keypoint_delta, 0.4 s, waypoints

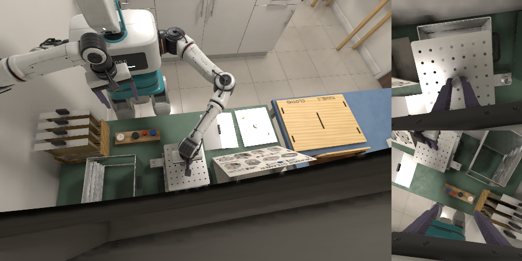R -242 652 392, 0 100 0, -92 0 -38, 99. L 22 937 214, 0 100 1, -98 0 -18, 25. Base. Camera 1056, 7 92 39, 100 -8 0

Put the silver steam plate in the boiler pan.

R521588506484500509518500493 L498505475524500501475499492 B500500500
